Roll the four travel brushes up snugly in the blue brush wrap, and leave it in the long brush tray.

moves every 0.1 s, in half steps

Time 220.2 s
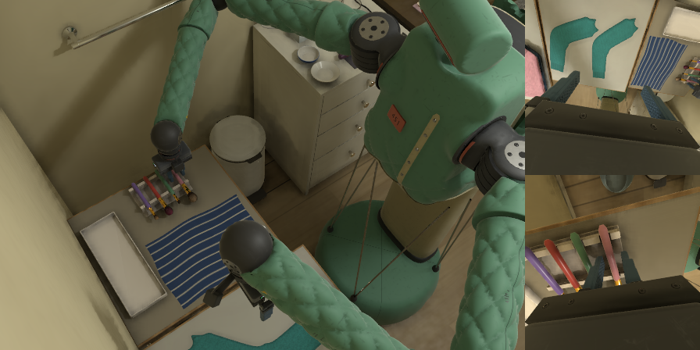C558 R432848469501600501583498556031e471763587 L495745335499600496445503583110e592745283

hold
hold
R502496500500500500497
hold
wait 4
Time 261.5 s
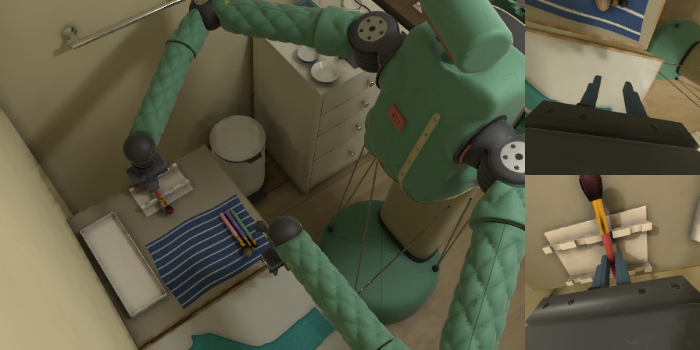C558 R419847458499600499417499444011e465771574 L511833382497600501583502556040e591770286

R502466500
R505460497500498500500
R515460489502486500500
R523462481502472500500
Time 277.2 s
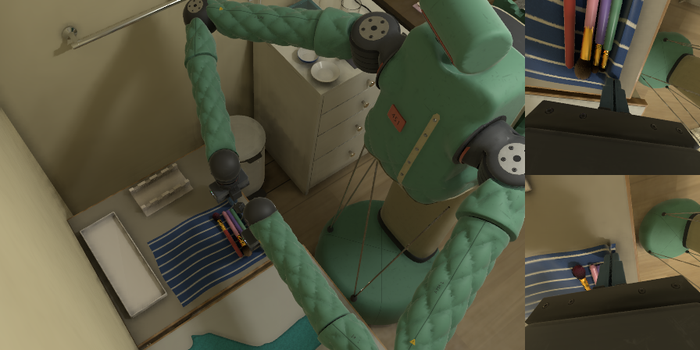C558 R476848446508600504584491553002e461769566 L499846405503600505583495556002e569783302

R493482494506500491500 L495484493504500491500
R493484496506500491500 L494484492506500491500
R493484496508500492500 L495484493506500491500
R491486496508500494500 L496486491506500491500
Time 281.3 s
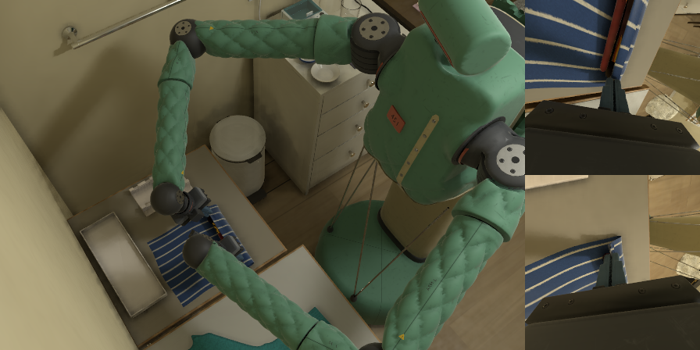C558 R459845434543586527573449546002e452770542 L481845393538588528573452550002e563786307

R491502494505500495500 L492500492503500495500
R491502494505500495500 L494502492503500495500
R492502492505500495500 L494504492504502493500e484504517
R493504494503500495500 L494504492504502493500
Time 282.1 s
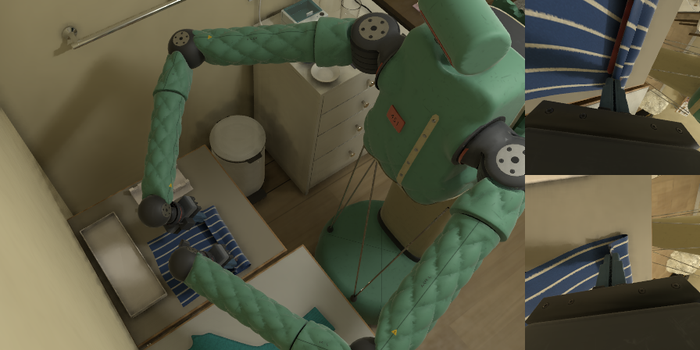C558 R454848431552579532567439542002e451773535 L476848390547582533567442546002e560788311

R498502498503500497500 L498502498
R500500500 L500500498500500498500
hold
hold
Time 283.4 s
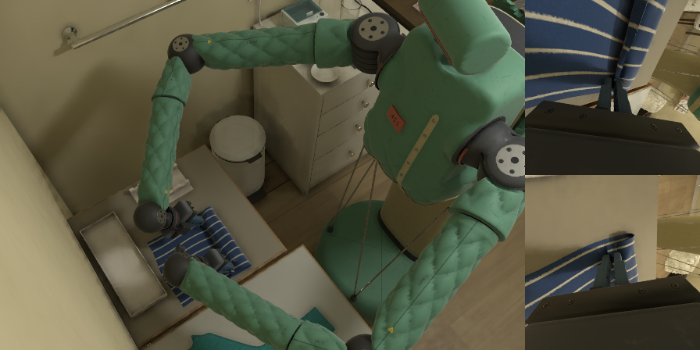C558 R452851430553578533566438541008e451775532 L473850388549580534566440545007e558789313

R504496499500500500497
hold
R502496500500500500509
hold
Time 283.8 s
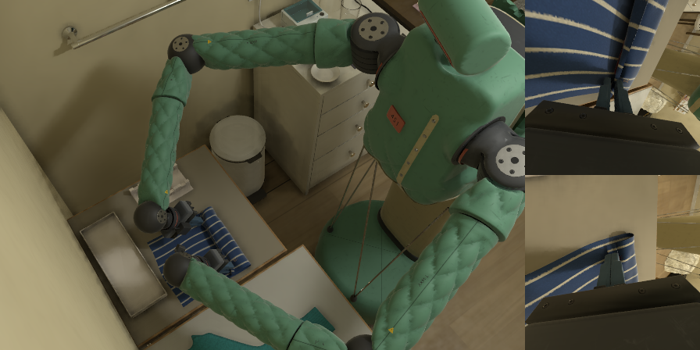C558 R452851430553578533566437541000e451775532 L473850388549580534567441545009e558789313

hold
hold
hold
R502496498500500500504 L502498500500500500503
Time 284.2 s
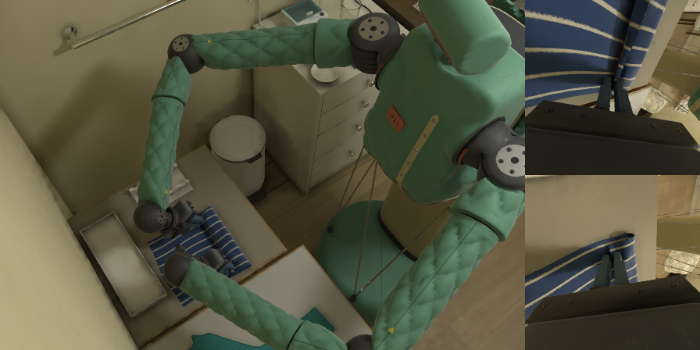C558 R452851430553578533566437541008e451775532 L473850388549580534567441545009e558789313

hold
L502498500500500500504
R504498501
R502496500 L502496498
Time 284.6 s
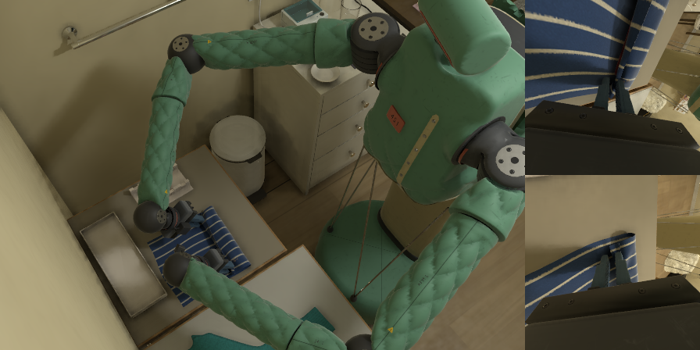C558 R452851430553578533566437541012e451775532 L473851389549580534566441545013e558789313

R498492498 L501492496
R493486494500500502503 L495488495500500502500
R491482494499500504500 L491484494497500503500
R491480494499500504504 L489480493497500503503
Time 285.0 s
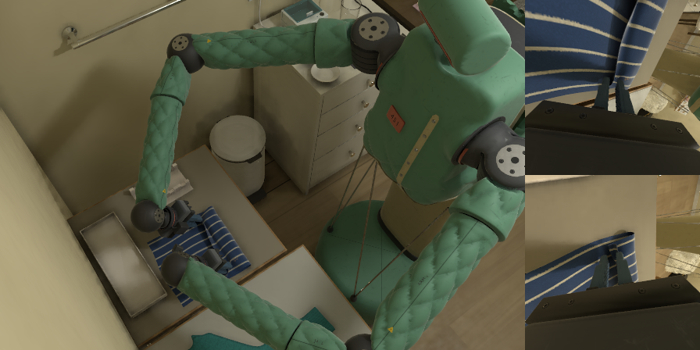C558 R450848429552579533567439542016e451774532 L471848387548582533567442546013e558788313

R493482494499500504500 L491480494
R494486492 L493484494500500502500
R497490495498500502500
L500496498500500502500
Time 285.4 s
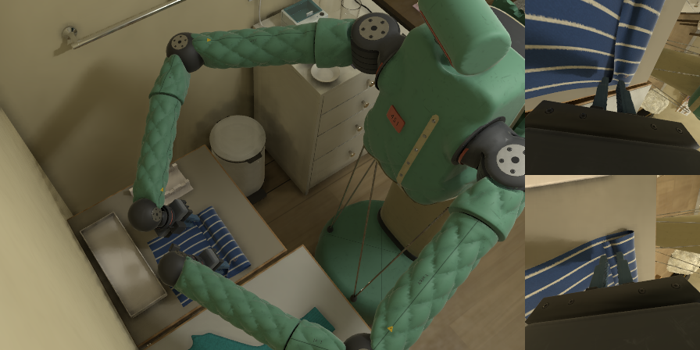C558 R448846428551580532568440542016e451772531 L470846386547582533568443546016e557786313

hold
hold
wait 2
R506492499497500505506 L505492503497498505507
R512484501491502512519 L508486508494498515519e503488495
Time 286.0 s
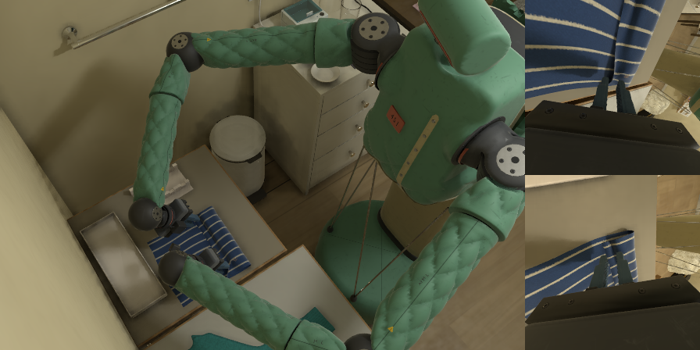C558 R449846428550581531569441543016e451772532 L470846387545583532569445547017e557786312

R518478502483502519500 L511478515493498523500e509482486
R522478503479504522515 L512476517489498528513
R524488503476504523500 L512484519487496532500
R522492501476502525513 L512490517489496532513
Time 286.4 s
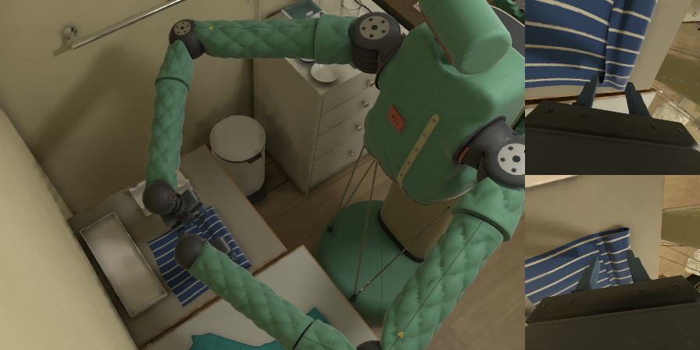C558 R452843428539590519577457548047e452769543 L472841390529592527576461551048e562781307

R525498499476502523500 L514500518489498530500
R524500501476502523513 L514502518489500532513
R530500503476502523500e513500540 L515502522489498532500
R533500501478502524506e511500533 L517500522489498530506
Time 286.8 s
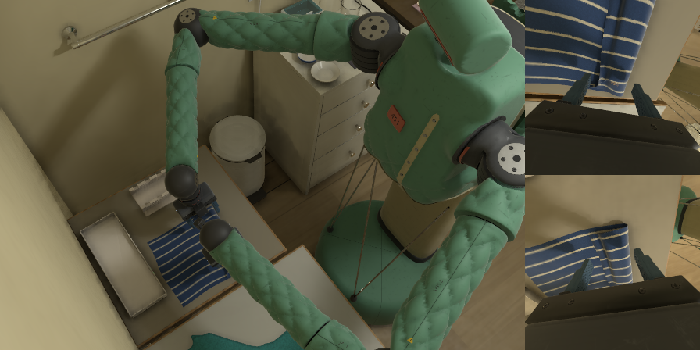C558 R458842429519598500583484553073e456768554 L475840395503598517582488556074e566780303

R527500500481502520500 L516498520492500525500e508498494
R521500499487500513500 L511498515494500519500
R511496498492500506500 L505496507
hold
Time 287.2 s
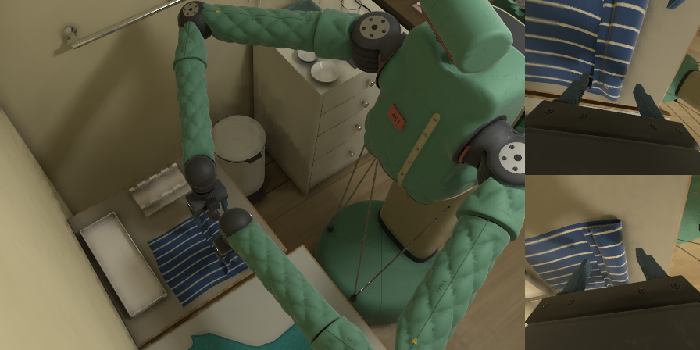C558 R462842429509599489585498553079e458768559 L478840398489599512583502556080e568779301

hold
hold
R504502499500500500497 L504504499502500500497
R504508501 L506510499
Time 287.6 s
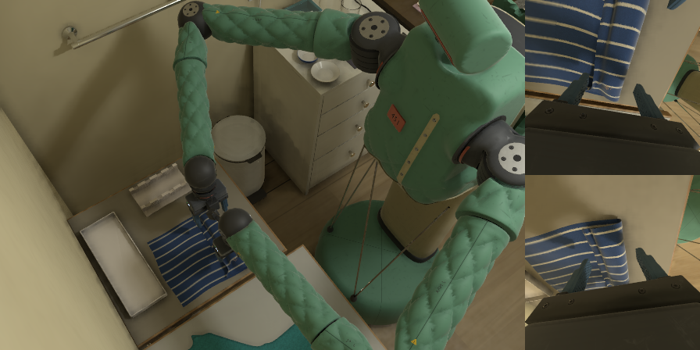C558 R462843429509599489585498553079e458768559 L478841398489599513583502556080e568779301

R504516501 L504516499
R504520501500500500497 L502518500500500502497
R504522501 L502522500
R502520500500500500497 L504520499500500500497
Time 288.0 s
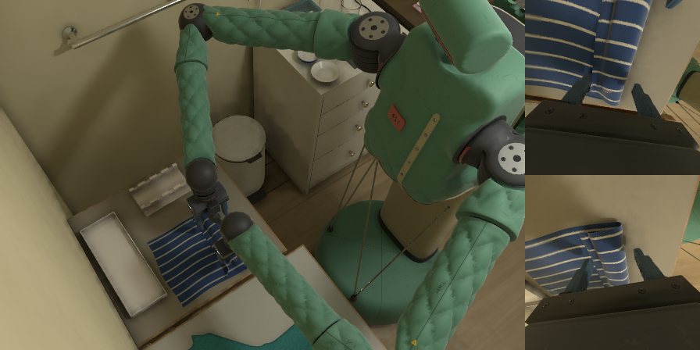C558 R462847429509599489585498553073e458770559 L478844398488598513583502556074e569782302

R502518500 L504518499
R502514500500500500497 L502514500500500500497
R504510501 L502512500
R504508501500500502497 L504508499500500500497
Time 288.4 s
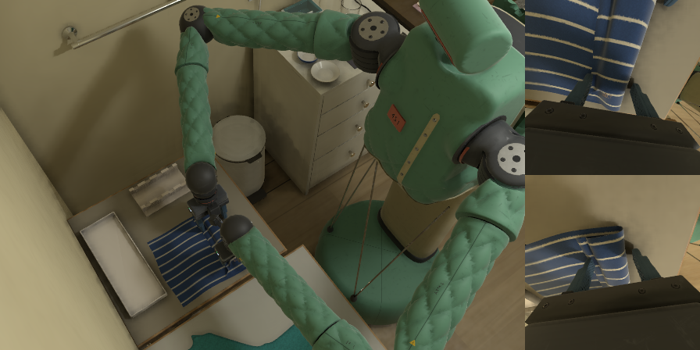C558 R462851429509599489585498553067e458772559 L478849398489599513583502556068e569784302

L504502499
R502498498500500500497
L502498500
hold
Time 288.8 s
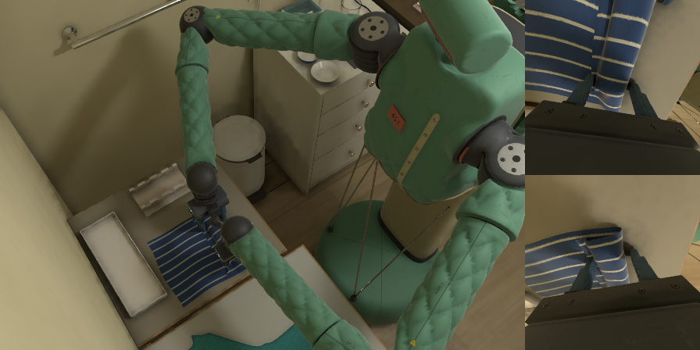C558 R462852429509599489585498553061e458772559 L478850398489599513583502556065e569784302

hold
L502496500500500500503
L502496500500500500503
R502498500500500500503 L502498500500500500503
R504498501500500500497 L504498501500500500497
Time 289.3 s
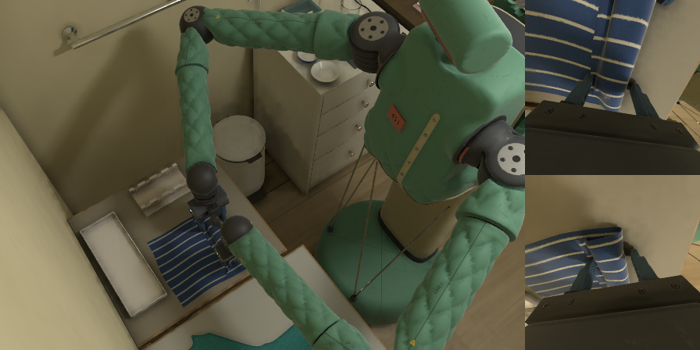C558 R462852429509599489585498553064e458772559 L478850398489599513583502556068e569784302

R504498499502500498500 L503496503
R505498497503500497497 L503496505502500498500
R502496498503500497497 L502496502503500497497
R502496500503500497497 L502496500503500497500
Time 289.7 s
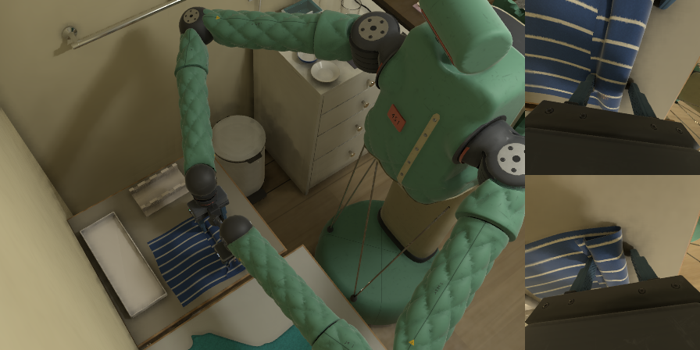C558 R462852429511599490585496553061e458773558 L478850399490599514583500556061e569785303

L504496501501500496497
R504496501502500498497 L506496501501500496500
R504496501503500497497 L506496501503500497497
R504496499503500497497 L506496499503500497500
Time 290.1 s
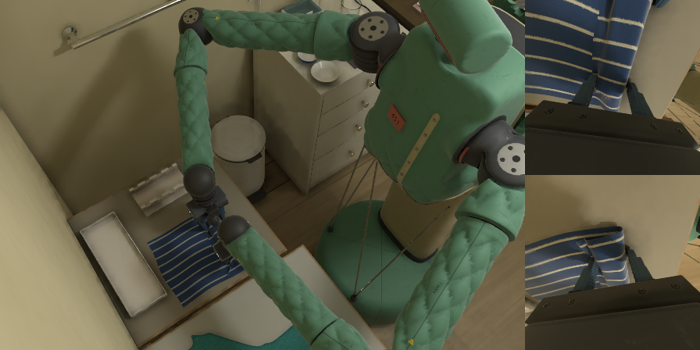C558 R462852429513599492585493553052e458772557 L478849399493599516583497556055e568785303

R506496499501500496500 L506498501503500497497
R508496502501500496497 L508498502
R507496504503500497500 L508498502503500497497
R508496502503500497497 L508496502
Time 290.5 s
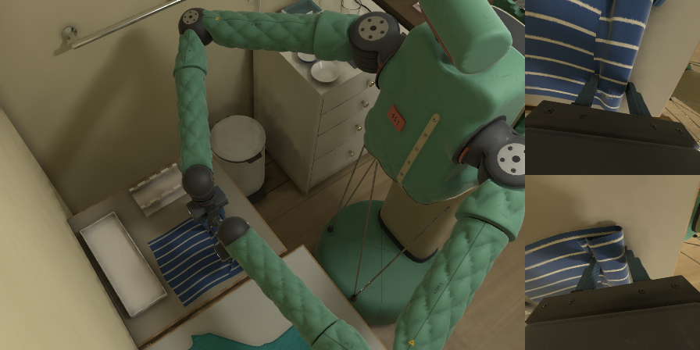C558 R463852429516598493584490553047e458773557 L479850399496598517583494556050e569785303

R508496502 L507496504501500496497
R506498501502500498497
R504498501 L503498503502500498497
hold
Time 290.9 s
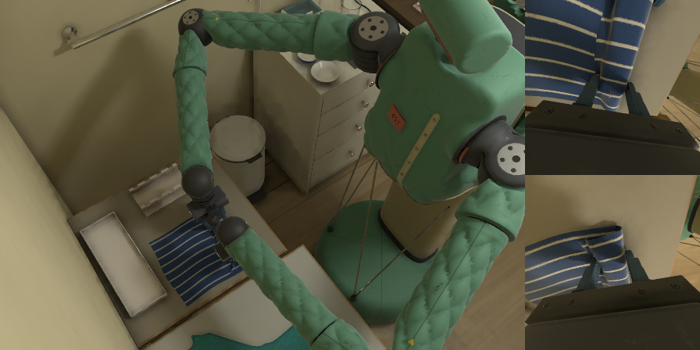C558 R464852430517598495584488553045e457773557 L480850400498598518583492556047e569786303

hold
hold
hold
R502498500497500503504 L504498501497500503504
R502498500494500507500 L504500501496500507500
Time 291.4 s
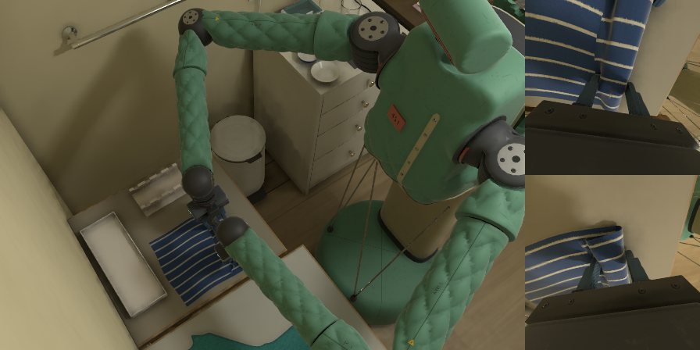C558 R464852430517598494584489553045e458773557 L480849400497598517583493556048e569785303

R502500500494502509500 L504502501496500509500
R502500500493502511500 L504502501493500511500e498496502
R502500498496500509500 L502500500494500509500e496494501
R502500498497500505500 L502500500497500505500
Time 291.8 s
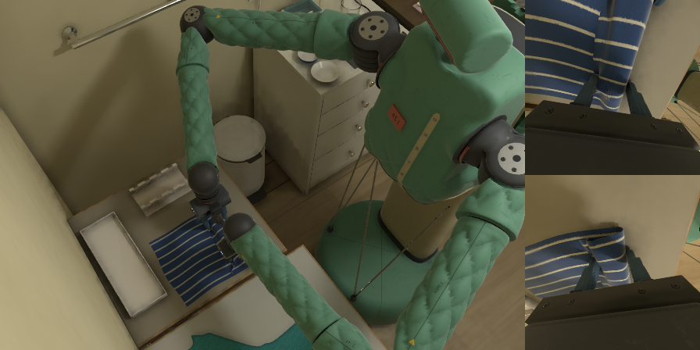C558 R464852430510599490585497553049e459773559 L480850400490599513583501556052e569784302

L502500498
hold
R502498498500500500496 L502498498500500500496
hold
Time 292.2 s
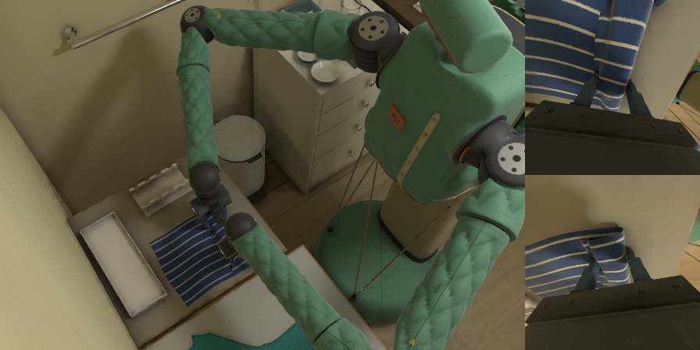C558 R464852430509599489585498553046e459773560 L480850400489599513583502556048e569784302

hold
R502498500
R502498500500500500494 L502498500500500500495
hold
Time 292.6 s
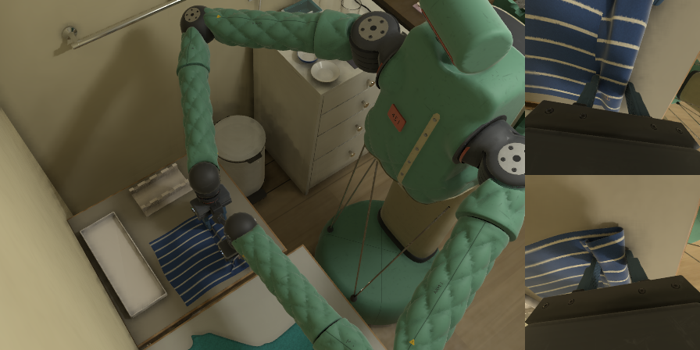C558 R464852430509599489585498553044e459773560 L480850400489599512583502556047e569784302

hold
R502498498500500502493 L504498501500500500493
hold
R502498498500500500493 L502498500502500500493
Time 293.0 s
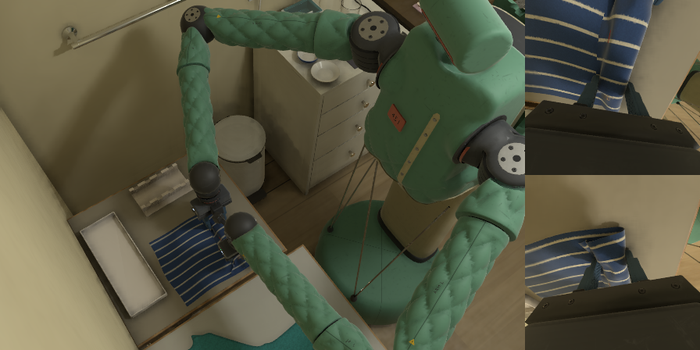C558 R464852430509599489584498554043e459773560 L480850400489599512583503556045e569784302

R502498498500502500504 L502500500502500500504
hold
hold
hold
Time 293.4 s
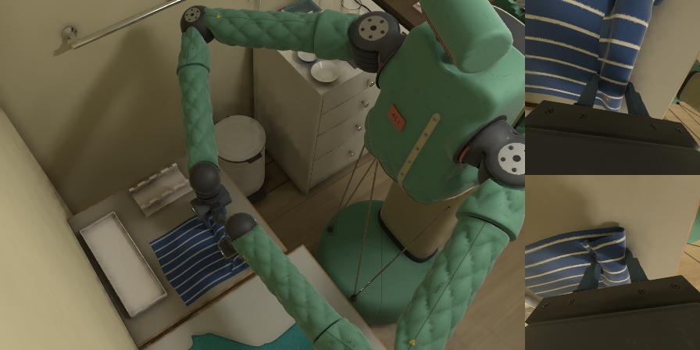C558 R464852430509599489585498553043e459773560 L480850400489599513583502556045e569784302

hold
hold
hold
hold
hold
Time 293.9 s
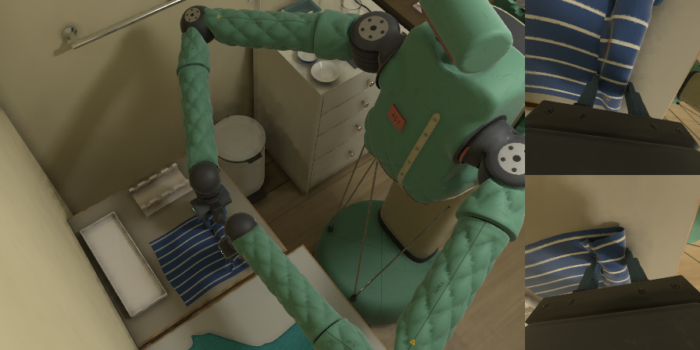C558 R464852430509599489585498553043e459773560 L480850400489599513583502556045e569784302

hold
hold
hold
hold
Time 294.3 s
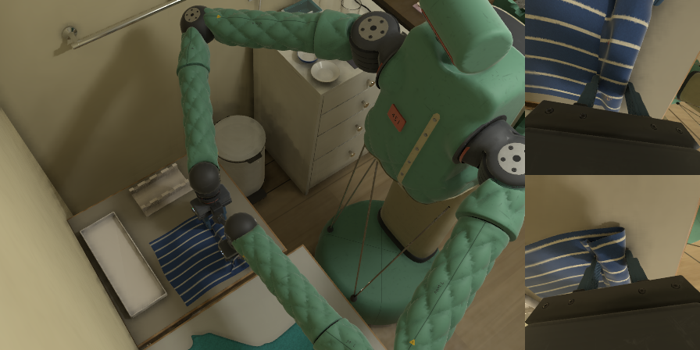C558 R464852430509599489585498553043e459773560 L480850400489599513583502556045e569784302

hold
hold
hold
hold
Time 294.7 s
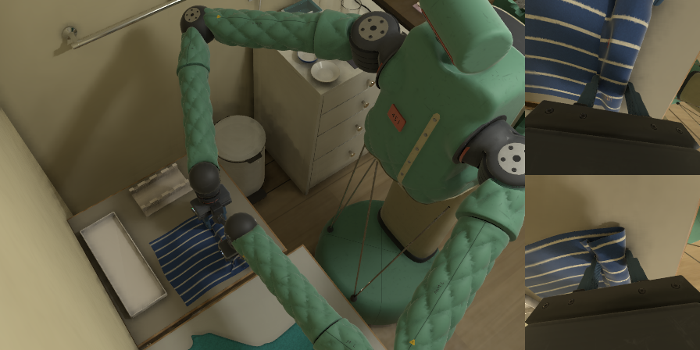C558 R464852430509599489585498553043e459773560 L480850400489599513583502556045e569784302

hold
hold
hold
hold
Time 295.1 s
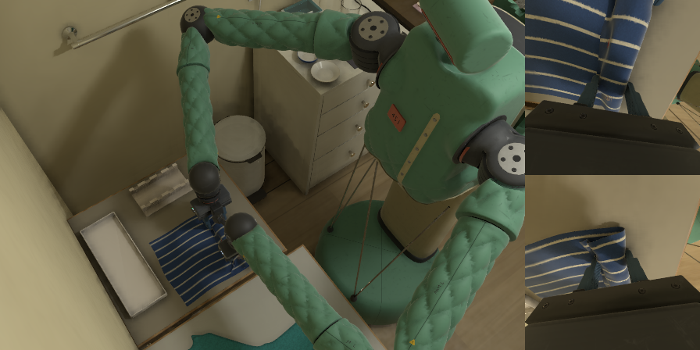C558 R464852430509599489585498553043e459773560 L480850400489599513583502556045e569784302

hold
R502500500500500502507 L504498501500500500507
R502500500500500500500 L504496501500500498500
R502498500503502495500 L504496501503500495500
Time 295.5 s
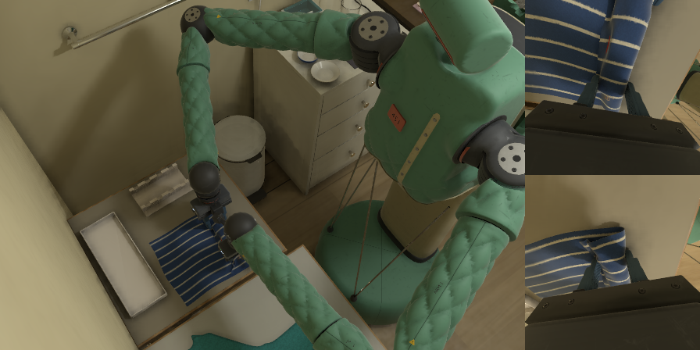C558 R464852430509599489584498554043e459773560 L480850400489599513583502556046e569784302

R502496498506502491500 L504494501506500491507
R502494498509502486500 L502492498509500486500
R502492498512502482507 L502490498513500480500
R502492498515500479500 L502490500515500479500
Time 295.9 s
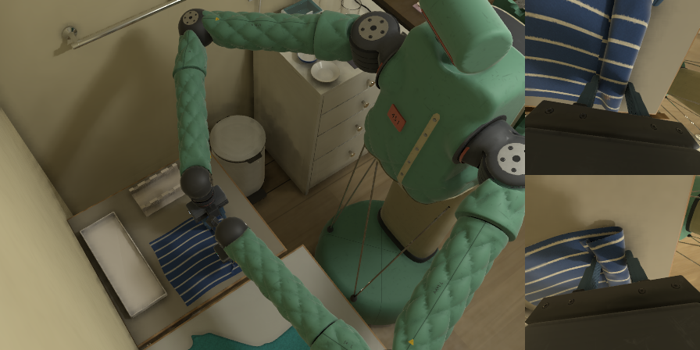C558 R464852430521598496584484552044e457773557 L480849400501598520582487556046e568785303

R502490498516500477500 L502490500516500477500
R502490498516500477500 L502490500516500477500
R504490501516502477500e489504460 L504488501516500477500
R504490501514502476500e489504460 L504488501516500477500
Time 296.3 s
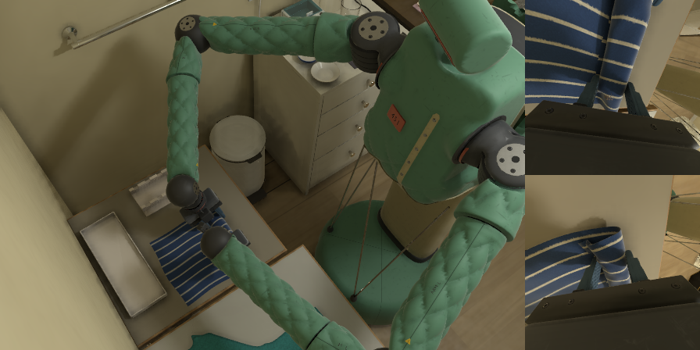C558 R464850430537592507579464550044e455773550 L480848400518593531578468553046e567787305

R502490500514500476500 L502488498516500477500
R500492500513500478500 L502492498513500478500
R500492500512500484500 L502492498510500484500e486508515
R502494500508500492500 L504494501506500491500
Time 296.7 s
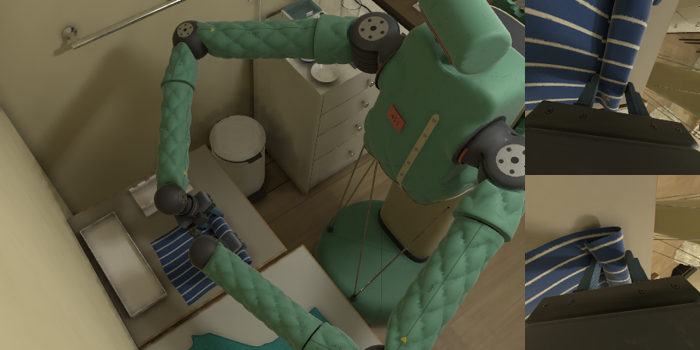C558 R464849430550586514573450547044e454774545 L479848400530587539573453550046e565790307

hold
hold
hold
hold
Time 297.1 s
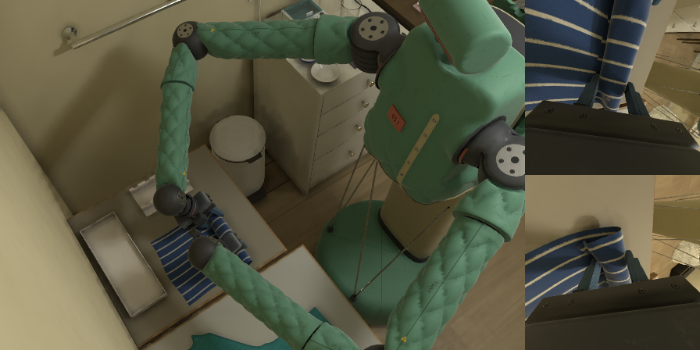C558 R464849430551585515572448546044e454774544 L480848400531587539573452549046e565790307

hold
R502498498
L502496498500500498500
R502494500506502493500 L502496498504500491500
R502490502510502484500 L501494496510500484500
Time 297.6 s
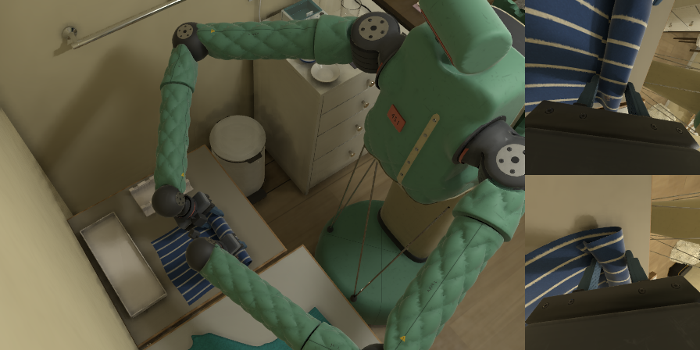C558 R464849430554582517570444544044e454774544 L480848400534584541570448548046e565790308

R500488500513500480500 L501492496513500480500
R500488500515500479500 L501490496514500476500
R502488500516500477500 L502490498514500476500
R502488500516500477500 L502490498516500475500
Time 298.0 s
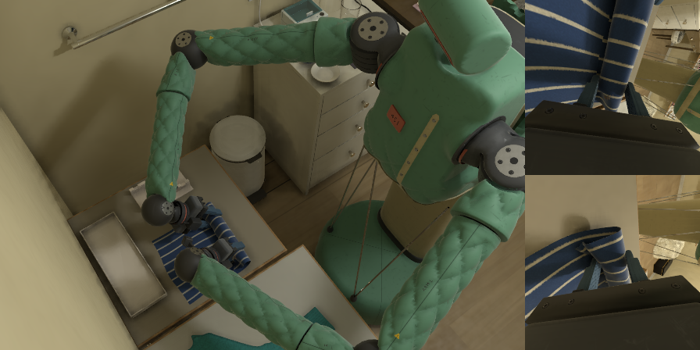C558 R464848430567569525560429537044e453776538 L479847399548572550560432541046e563794311

R502488498516498477500 L502488498514500474500
R500490498515500479500 L500490498514500476500e480516526
R500492498513500478500 L500492498513500478500e482516527
R502492498513500480500 L502492498513500480500e484518525
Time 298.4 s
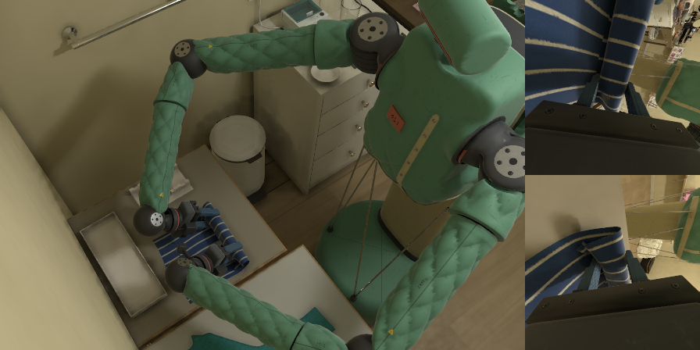C558 R463846430578554532546416529044e452779532 L479847399559558556547418534046e560797315

R502492498509500486500e496504464 L502492498509500486500
R502494500506500491500e495494470 L502494500506500491500
R502494500e497496477
hold
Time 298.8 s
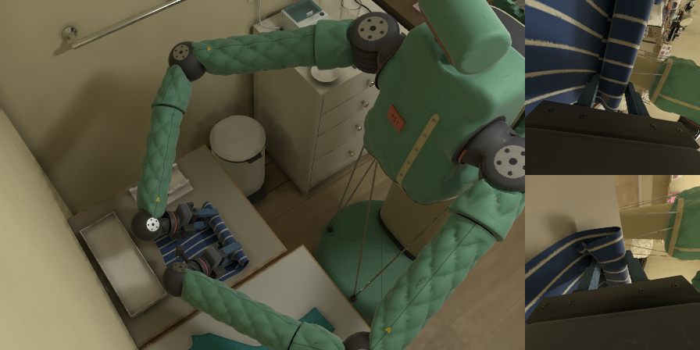C558 R464846430581548534541413526044e452778528 L479847399562552558542415530046e559799317

hold
hold
hold
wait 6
R502494498500500500514
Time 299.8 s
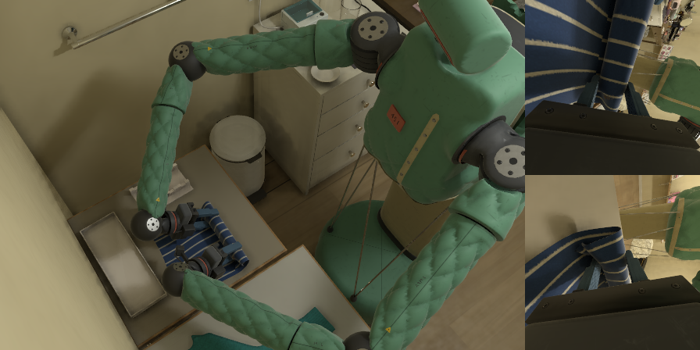C558 R464846430581548534541413526044e452778528 L479847399562552558542415531046e559799317

R502492500500500500506
hold
hold
L502498498500500500497
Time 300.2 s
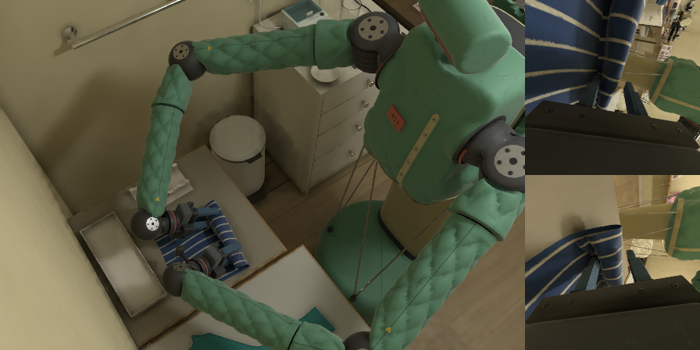C558 R463845430581548534541413526050e452778528 L479847399562552558542415531043e559799317

R502496498
L502496498500500500497
hold
R504498501500500500504 L504496501500500500497
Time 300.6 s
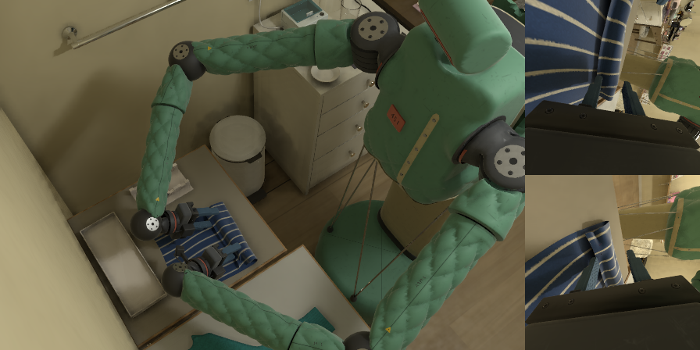C558 R463845430581548534541413526050e452778528 L479846399562552558542415530037e559799317

L504498501
L502498500500500500497
R502496500500500500497
L502496498500500502505
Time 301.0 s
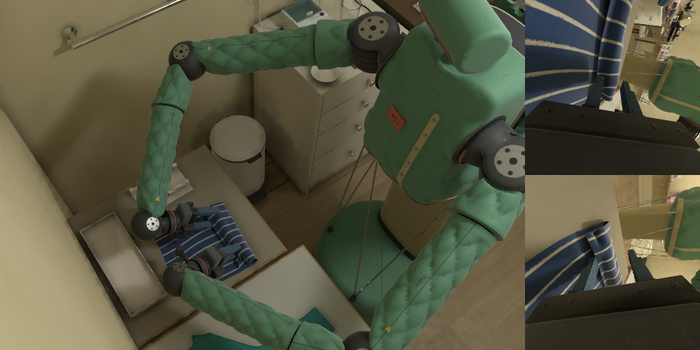C558 R464845430581548534541413526054e452778529 L479847399563552558542415530031e559799317

R494492499500500502500 L499494496
R484486496497502505500 L492488490497500503509
R474480496494504509500 L484482488496500509500
R470478497491506510500 L480478487493500511504
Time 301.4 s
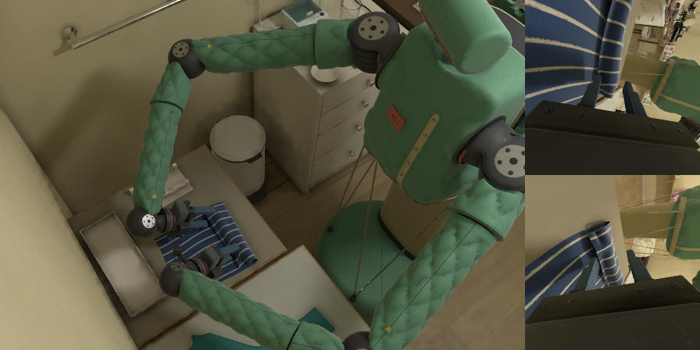C558 R461844430580550532543414527051e451776530 L477845398561554558544416532040e559797317

R477478503488504516500 L486480491491500514500
R488480509483504523500 L493484494488500518503
R493480515477504528500 L500488498485502519500
R494480517477502528500 L502490502485502519504e493476496
